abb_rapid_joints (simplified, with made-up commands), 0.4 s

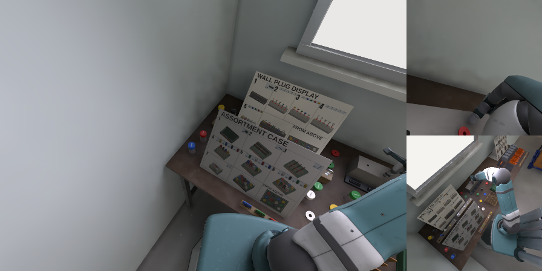R joints 52 44 96 2 5, 470 -491 100, 6 1 -100, 57 -82 3, 15, tips 15 26 124, 15 67 126, 6 44 67. Torso joints 648. Base. Camera 11 188 789, 56 12 -82, 21 -98 0
MoveAbsJ [51.7,43.7,95.9,1.8,4.6], v10, fine, tool0;
g_MoveTo 14.9;
Set_thumb [15.2,25.7,124.3];
Set_index [15.5,67.4,125.6];
Set_middle [6.5,43.7,66.9];
Set_torso [648.1];
Set_base [0.0,0.0,0.0];

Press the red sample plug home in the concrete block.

MoveAbsJ [51.7,43.0,96.0,2.4,4.6], v10, fine, tool0;
g_MoveTo 17.1;
Set_thumb [15.0,24.4,124.2];
Set_index [15.2,70.1,125.6];
Set_middle [6.5,42.6,71.3];
Set_base [0.2,0.0,0.0];
